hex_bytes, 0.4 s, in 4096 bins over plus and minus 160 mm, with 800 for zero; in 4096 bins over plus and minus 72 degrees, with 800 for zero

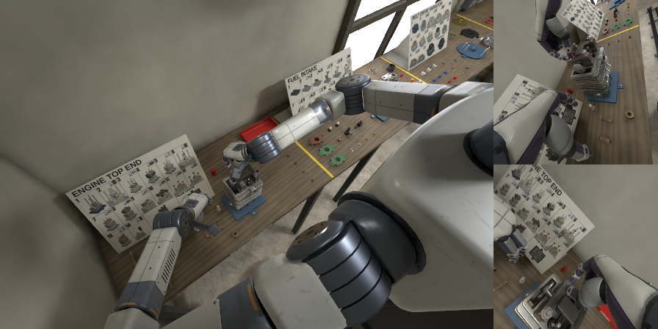R -44 726 449, 1 100 0, -78 0 62, 0, tips 24 41 123, 22 59 124, 7 44 74, -10 40 66, -21 39 60. L -150 780 296, -1 100 0, -22 0 -98, 81, tips 15 2 124, 24 -95 125, 6 -95 125, -10 -40 66, -21 -39 59. Base. Camera 950, 0 84 54, 100 0 0

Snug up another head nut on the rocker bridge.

800800800800800800D8981C5FD88080D933842800800800800800800800800800800800800800800800268800800800800800800800800800800800800800800800800800800
